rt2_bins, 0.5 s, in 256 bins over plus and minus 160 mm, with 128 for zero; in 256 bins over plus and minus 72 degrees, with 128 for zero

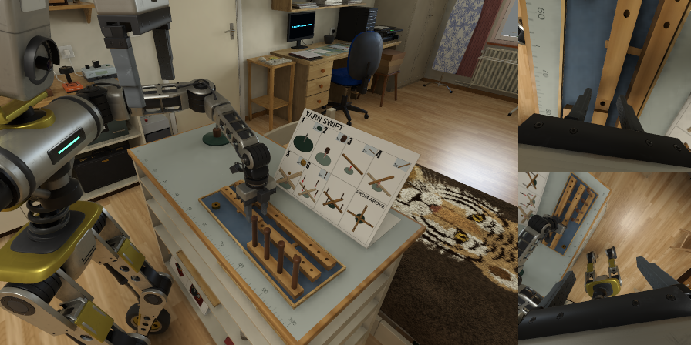R 386 -115 530, 0 0 -100, 0 -100 0, 110. L 512 134 53, -1 0 -100, 76 65 0, 45. Base. Camera 574 -520 661, -7 82 -57, 100 8 0

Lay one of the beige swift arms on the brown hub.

0 128 128 128 128 128 128 0 129 130 120 128 128 128 150 128 128 128
